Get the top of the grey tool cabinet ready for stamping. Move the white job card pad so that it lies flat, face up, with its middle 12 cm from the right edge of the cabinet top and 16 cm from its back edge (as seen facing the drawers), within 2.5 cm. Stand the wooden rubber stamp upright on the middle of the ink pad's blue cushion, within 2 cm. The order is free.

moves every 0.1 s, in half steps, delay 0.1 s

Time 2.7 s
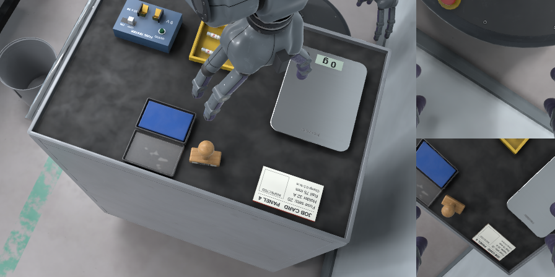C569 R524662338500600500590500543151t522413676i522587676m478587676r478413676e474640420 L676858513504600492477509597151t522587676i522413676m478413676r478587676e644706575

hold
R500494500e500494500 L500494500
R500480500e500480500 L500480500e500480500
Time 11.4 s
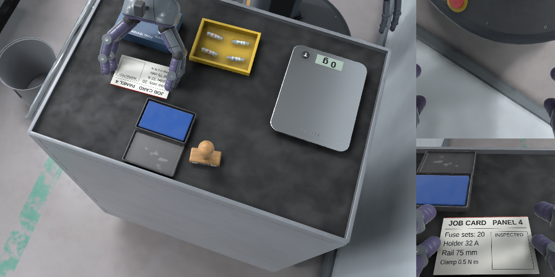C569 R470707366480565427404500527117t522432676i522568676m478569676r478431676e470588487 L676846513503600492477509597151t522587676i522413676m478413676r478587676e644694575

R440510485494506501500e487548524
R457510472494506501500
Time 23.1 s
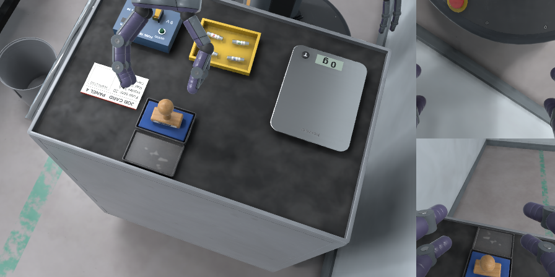C569 R486664339492555417400500510090t522445676i522555676m478555676r478446676e480572484 L676846513504600492477509597151t522587676i522413676m478413676r478587676e644694575

hold
hold
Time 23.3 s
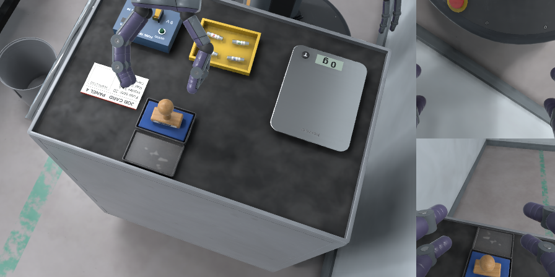C569 R486664339492555417400500510090t522445676i522555676m478555676r478446676e480572484 L676846513504600492477509597151t522587676i522413676m478413676r478587676e644694575

hold
hold
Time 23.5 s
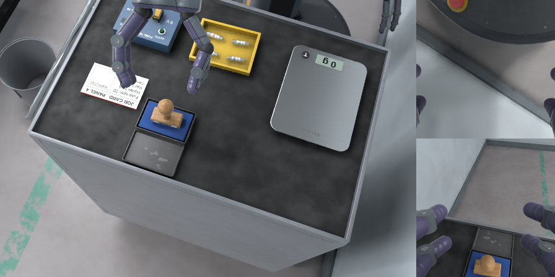C569 R486664339492555417400500510090t522445676i522555676m478555676r478446676e480572484 L676846513504600492477509597151t522587676i522413676m478413676r478587676e644694575

done
